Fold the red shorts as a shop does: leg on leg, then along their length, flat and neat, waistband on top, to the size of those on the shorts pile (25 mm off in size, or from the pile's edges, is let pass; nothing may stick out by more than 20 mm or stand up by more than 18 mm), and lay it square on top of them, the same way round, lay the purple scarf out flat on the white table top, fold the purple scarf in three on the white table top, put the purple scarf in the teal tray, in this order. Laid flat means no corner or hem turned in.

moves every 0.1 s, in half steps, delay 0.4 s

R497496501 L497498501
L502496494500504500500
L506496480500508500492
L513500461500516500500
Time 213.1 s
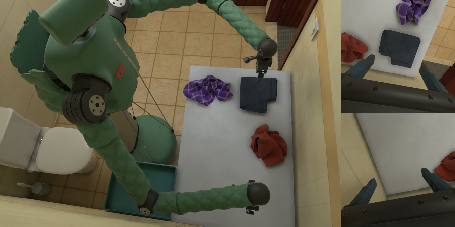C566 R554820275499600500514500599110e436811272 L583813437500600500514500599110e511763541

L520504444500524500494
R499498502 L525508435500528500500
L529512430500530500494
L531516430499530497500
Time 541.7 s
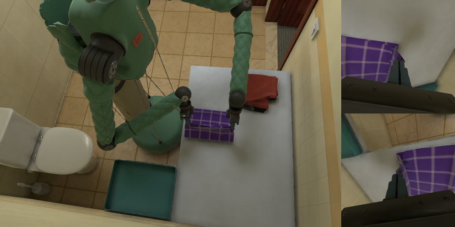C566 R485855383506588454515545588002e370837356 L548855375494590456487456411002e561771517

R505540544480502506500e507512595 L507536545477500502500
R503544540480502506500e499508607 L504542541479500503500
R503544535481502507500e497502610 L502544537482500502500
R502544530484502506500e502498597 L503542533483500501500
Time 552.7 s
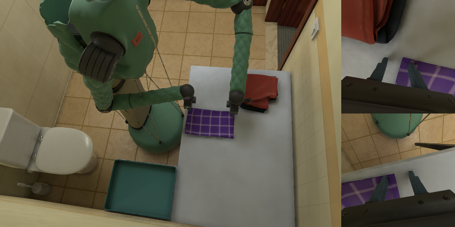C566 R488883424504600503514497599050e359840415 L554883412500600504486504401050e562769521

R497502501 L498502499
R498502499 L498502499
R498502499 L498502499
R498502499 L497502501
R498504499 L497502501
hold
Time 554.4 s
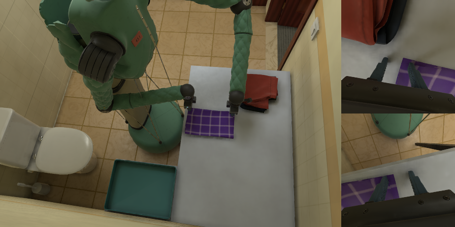C566 R488883424504600502514497599050e360840415 L554884413500600503486503401050e561769521

R499474490 L497474498
R499490494 L498490499
hold
hold
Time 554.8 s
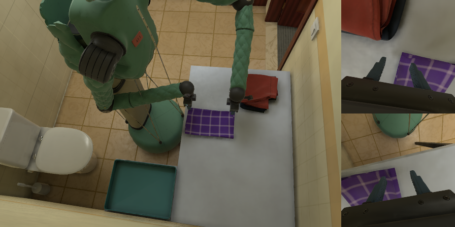C566 R488874423504600501514498599058e361840415 L554875412500600501485501401058e563765524

hold
hold
hold
hold
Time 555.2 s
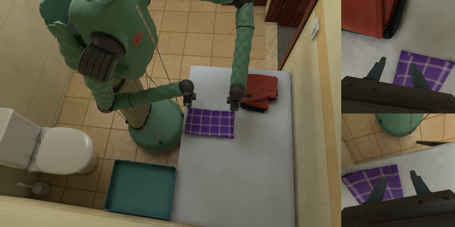C566 R488870422505600499514500599058e361840415 L554872412500600500486500401058e564764525

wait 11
R502502497 L493500496497500501500
R508508491497500501500 L487506491497500501503
R513514487496500502500 L482514488497500501500
R515518484495500504503 L480518487494498501500
R514524483495500504500 L482522488493498500500
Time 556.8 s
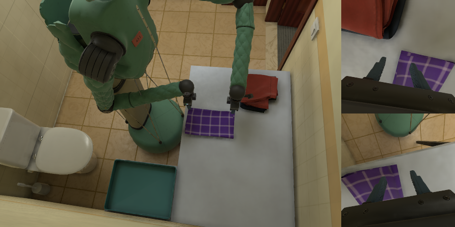C566 R488871422505600499514500599058e361840415 L554872412500600500486500401058e564764525

R513528484495500504500 L485524490493500500503
R510530488495500504495 L487528491494500501503
R507526490 L490526493497500501494e493516488
R502522494498500503500 L492522497497500501500
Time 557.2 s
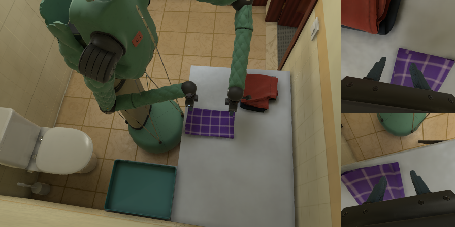C566 R491874420503600497514503599058e365842413 L551875410499600497486497401058e562766525

R499516497 L495514497
R497510501 L496506499
hold
hold
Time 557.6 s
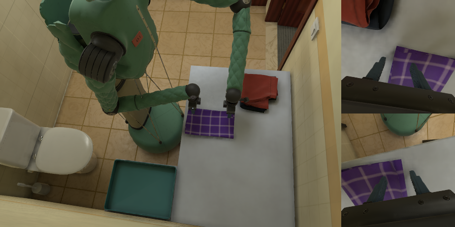C566 R494880417500600494514506599056e368843412 L549881408499600494486494401055e561771524

hold
R498498499 L498498499
R498500499 L498502499
R498504499 L498504499
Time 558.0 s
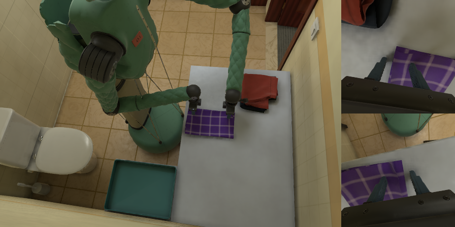C566 R494883417499600493514507599056e369843412 L548883408498600493486492401055e560772524

R498504499 L497502498
R498502499 L497502498
R498502499 L498502499
R497504498 L498504499
R497504498
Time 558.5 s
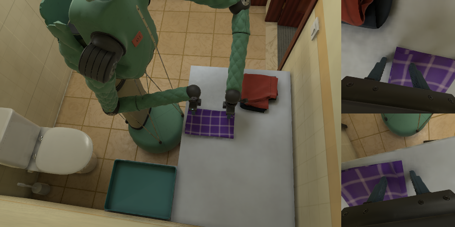C566 R494884417499600493514507599056e369843411 L548884408498600493486493401055e560772524

L497502498
hold
hold
R498502499500500500482 L496502499500500500482
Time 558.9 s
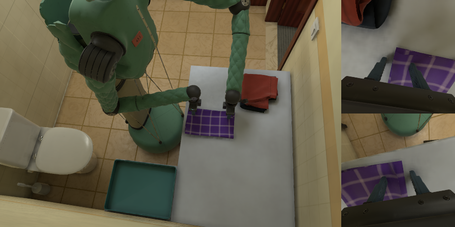C566 R494885417499600493514507599056e369843411 L548885408498600493486493401055e560773523

hold
hold
hold
R498502496
hold
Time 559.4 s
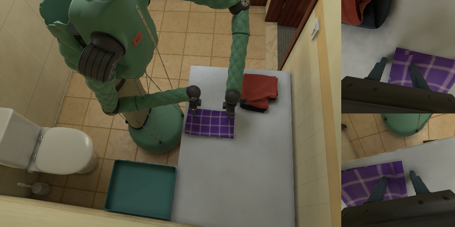C566 R494885417499600494514506599055e369843411 L548885408499600493486493401055e560773523

hold
hold
R498502496497500501481 L498502499497500501481
hold
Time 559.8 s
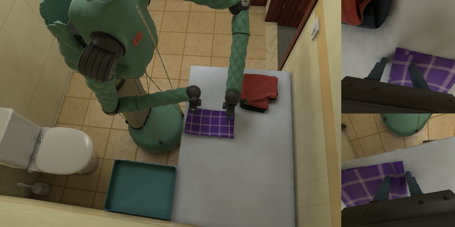C566 R494885417499600494514506599038e369843411 L548885408499600493486493401055e560773523

L498500499500500500497
hold
R497502498500500500497 L498502496
R497502498
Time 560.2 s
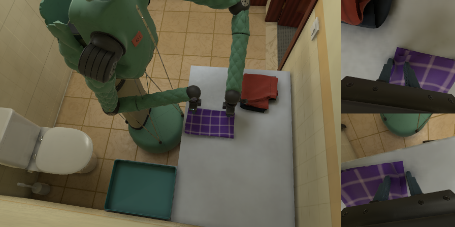C566 R494885417499600494514506599038e369843411 L548885408499600493486493401021e559773523

R497504498500500500491 L498502499500500500491
R497504498500500500491 L497502501500500500491
R497504498500500500494 L497502501500500500495
R497502498500500500494 L498504499500500500495
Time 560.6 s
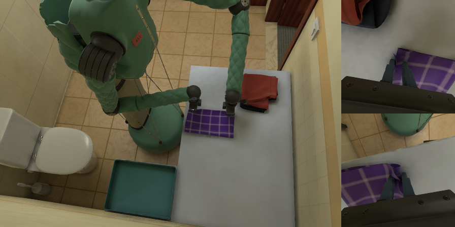C566 R494885417499600493514507599018e369843411 L548885408498600493486493401019e559773523

R496504499500500500495
R496504499500500500495 L498502499
hold
hold
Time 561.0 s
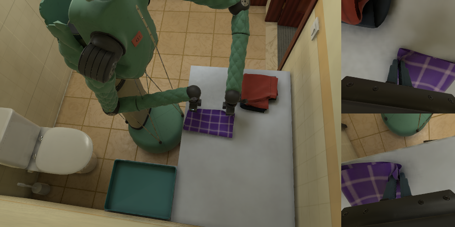C566 R494885417499600493514507599010e369843411 L548885408498600493486492401004e559773523

L499502502
hold
hold
hold
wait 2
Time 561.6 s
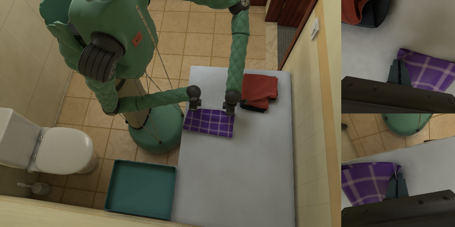C566 R494885416499600493514507599002e369843411 L548885408498600492486492401003e559773523

hold
L500504500
hold
hold
L497502501
R496504499
hold
L500504500
hold
L500502500
hold
R496502499
hold
R496504499
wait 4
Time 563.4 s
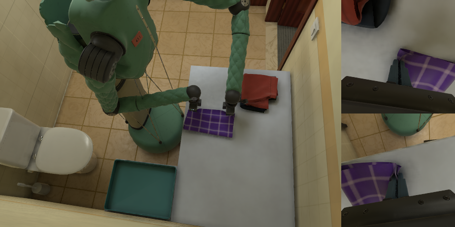C566 R494885416499600493514507599002e369843411 L548885408498600492486492401003e559773523

R496502499
hold
R496504499
hold
hold
L497504501
hold
L500502500
hold
R496502499
hold
R496504499
hold
hold
hold
L497504501
hold
R496502499
L500502500
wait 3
R497498501 L497498501
R499494502 L497492501501500498500
R500486500501502498500 L497484501
R499476497 L498476499501500498495
R501474496499500497500 L497472498
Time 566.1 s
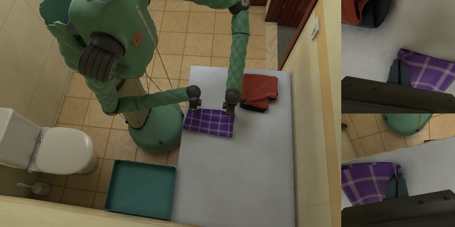C566 R494885416499600493514507599002e369843411 L548885408498600493486492401003e559773523

R502474494 L496470495
R499474490499500497500 L498470492499500497500
R499470490501500496500 L499472490
R498472489501500496500 L499474487
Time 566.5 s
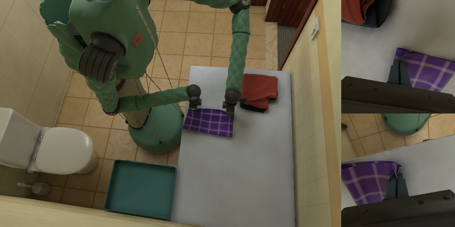C566 R495881416500600493514507599002e369843412 L548882408499600493486493401002e560772524

R498474489499500497500 L500474486
R498478489499500497500 L500480488
R497486491 L498486492
L499492494
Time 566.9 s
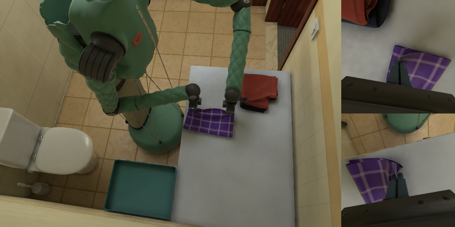C566 R495876415502600493514507599002e369843411 L548876406500600493486493401002e561769524

R498496499
hold
R498498499
hold
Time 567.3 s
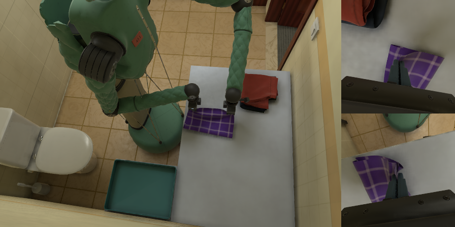C566 R495872413504600493514507599002e369843410 L548872404500600493486493401002e562768523

hold
L496508502
L497520505503500499500
L496526507
L496524507503500499500
L493526507504500501500
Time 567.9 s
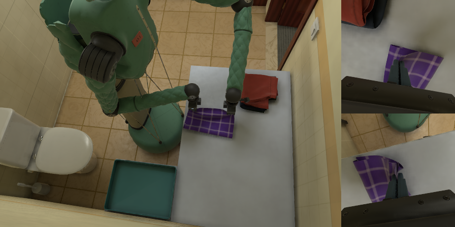C566 R495872413504600493514507599002e369843410 L549872404500600493486493401002e562767522

L494524506
L495516504
hold
hold
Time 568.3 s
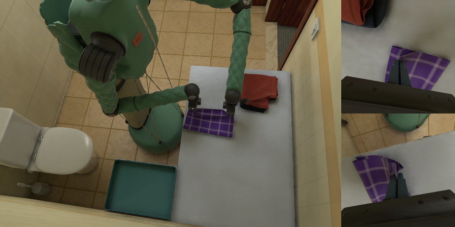C566 R495872413504600493514507599002e369843410 L548878406500600495486495401002e561770522

hold
hold
hold
L500496500
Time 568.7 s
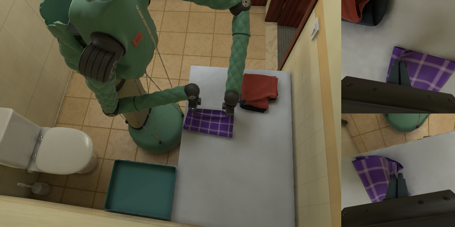C566 R495872413504600493514507599002e369843410 L547882406500600496486496401002e560772521

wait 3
L498498499502500501515
L498498499502500501531
L498498499
L497498501503500499539
hold
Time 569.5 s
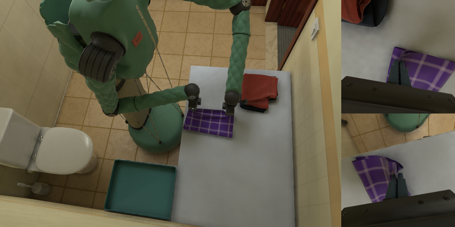C566 R495872413504600493514507599002e369843410 L548881407500600496486496401002e560772521

L498498499500500500517
L500498500500500500500
hold
hold
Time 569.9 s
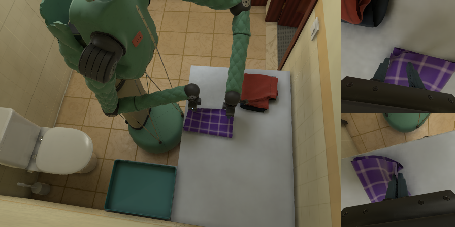C566 R495872413504600493514507599002e369843410 L548881407499600497486497401049e560772520

L496498499502500501500
hold
L498498499
hold
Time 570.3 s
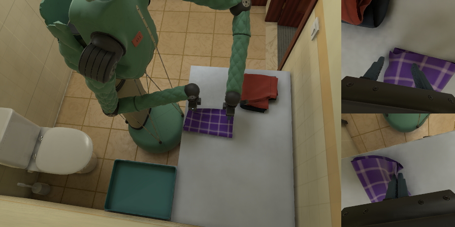C566 R495872413504600493514507599002e369843410 L548881407499600498486497401066e560772520

L497504501499500497500
L497508501
L496506499
hold
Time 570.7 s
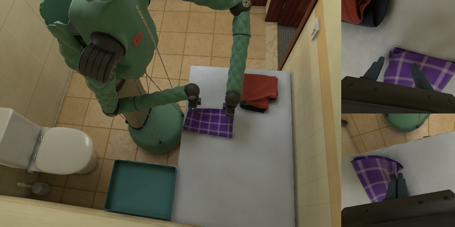C566 R495872413504600493514507599002e369843410 L548882407499600498486498401066e560772520

hold
hold
L498498499
L498502499
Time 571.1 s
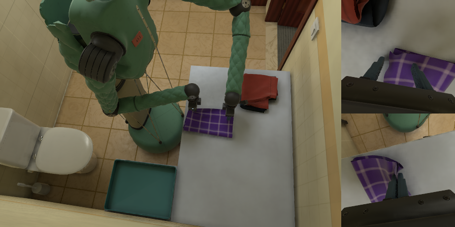C566 R495872413504600493514507599002e369843410 L548883407500600498486498401066e560772520

L497504501
L497504501
L498504499
L498504499
L498504499
L497504501
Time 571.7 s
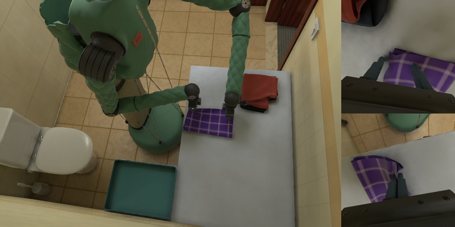C566 R495872413504600493514507599002e369843410 L548884407500600498486498401066e560773520

hold
hold
hold
hold
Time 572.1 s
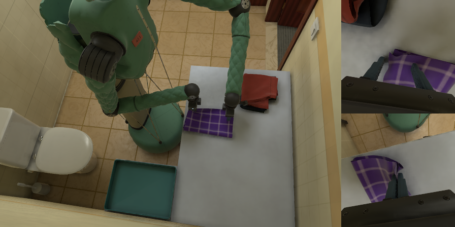C566 R495872413504600493514507599002e369843410 L548885407500600498486498401066e559773520

L497504501500500500500
hold
L496504499500500500478
hold
hold
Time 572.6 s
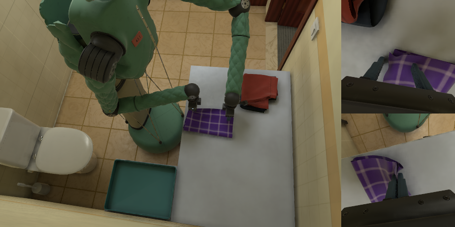C566 R495872413504600493514507599002e369843410 L548885407500600497486497401066e559774520

L497502498
hold
L496504502
L496504502500500500500
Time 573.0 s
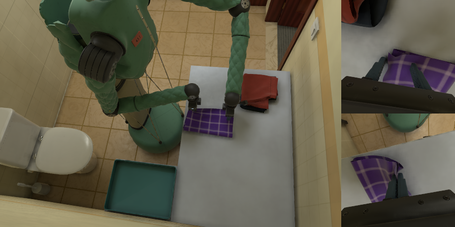C566 R495872413504600493514507599002e369843410 L548885407500600497486497401049e559774520

L497504501498500499500
L497504501498500499490
L497504501500500500490
L497504501499500502490
L498504499500500500490
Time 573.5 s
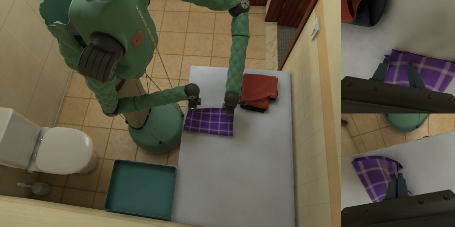C566 R495872413504600493514507599002e369843410 L548885406500600496486496401044e559774520

L497504501500500500490
L497504501500500500490
L497504501500500500494
hold
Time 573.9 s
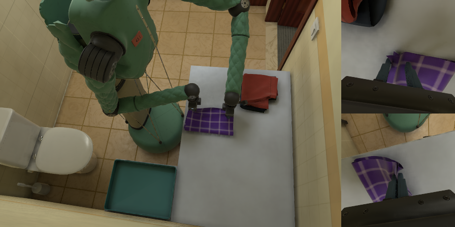C566 R495872413504600493514507599002e369843410 L548885407500600495486495401034e559774521

hold
hold
L496504502500500500500
L496504502497500501500
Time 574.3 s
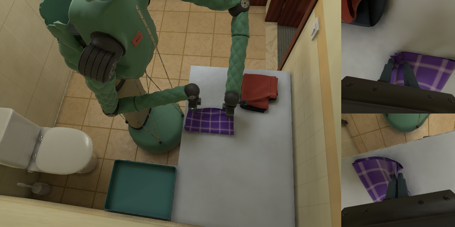C566 R495872413504600493514507599002e369843410 L548885406500600495486495401025e559774521

L497504501497500501490
L498504503500500500490
L498504503502500501493
L497506501502500501493
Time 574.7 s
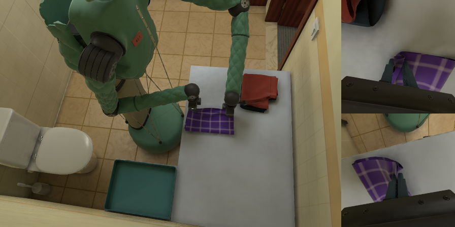C566 R495872413504600493514507599002e369843410 L548885406500600494486494401021e559774521

L497506501500500500493
L498506503501500498493
L498506503503500499493
hold
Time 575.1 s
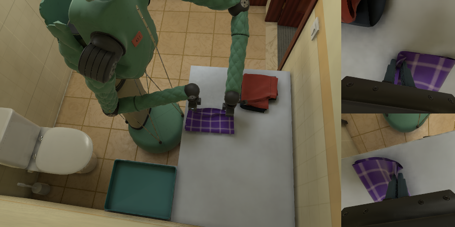C566 R495872413504600493514507599002e369843410 L548885406499600492486492401013e559774522

hold
hold
hold
L498504503
